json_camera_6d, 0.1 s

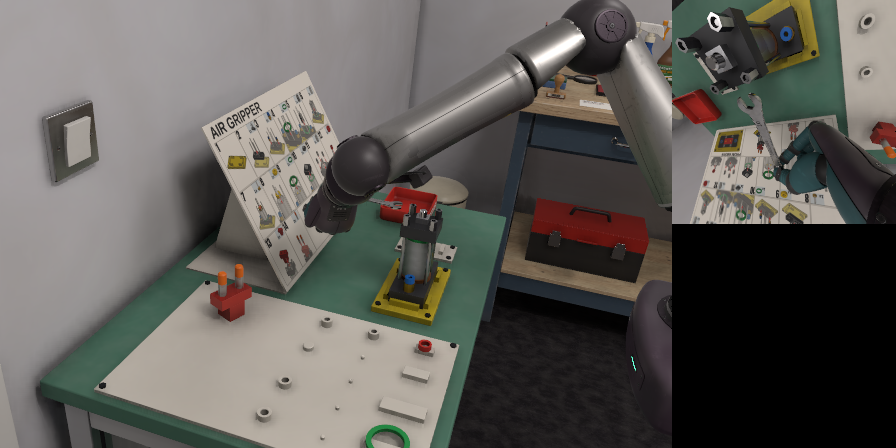R -11 -51 1060, -24 -39 89, -8 92 38, 0, tips 15 38 124, 17 51 126, 7 45 63, -10 43 56, -22 42 51. Base. Camera 588, 6 -89 -46
{"arm": {"position": [-0.011, -0.051, 1.060], "rotation": [0.968, -0.021, 0.250, -0.078, 0.921, 0.381], "gripper": 0.000, "thumb": [0.015, 0.038, 0.124], "index": [0.017, 0.051, 0.126], "middle": [0.007, 0.045, 0.063], "ring": [-0.010, 0.043, 0.056], "little": [-0.022, 0.042, 0.051]}, "base": [0.000, 0.000, 0.000]}

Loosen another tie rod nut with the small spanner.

{"arm": {"position": [-0.008, -0.040, 1.076], "rotation": [0.982, 0.009, 0.189, -0.084, 0.917, 0.389], "gripper": 0.000, "thumb": [0.016, 0.052, 0.119], "index": [0.019, 0.039, 0.121], "middle": [0.007, 0.045, 0.062], "ring": [-0.010, 0.043, 0.057], "little": [-0.021, 0.041, 0.052]}, "base": [0.000, 0.000, 0.000]}
